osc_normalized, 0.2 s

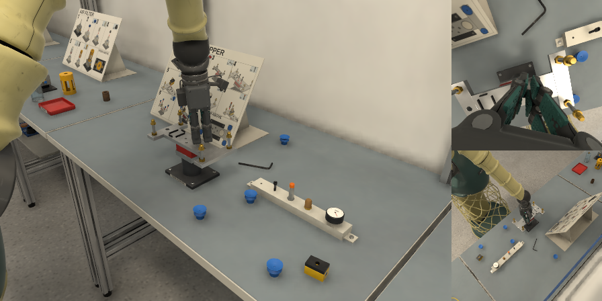R 679 -146 128, 5 -5 -100, -76 -65 -1, 8. Camera -61 -647 576, 76 44 -48, 50 -87 -1

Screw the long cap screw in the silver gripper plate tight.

[-0.041, -0.022, 0.000, 0.006, 0.002, -0.696, 1.00]
